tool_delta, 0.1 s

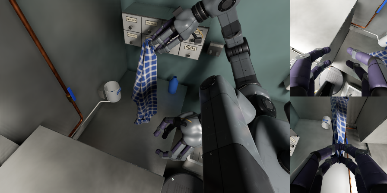R 49 329 546, -69 71 16, -22 0 -97, 0, tips 22 -5 177, 22 8 178, -22 9 176, -22 -10 177. L 73 525 212, -61 79 -4, -7 0 100, 46, tips 22 33 176, 22 -33 176, -22 -33 176, -22 33 176. Camera 1078, 1 77 64, 100 -1 0

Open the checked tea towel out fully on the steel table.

R500500500500500500501t500527484i500460475m500464479r500537478 L500500500500500500501t500500500i500500500m500500500r500501500
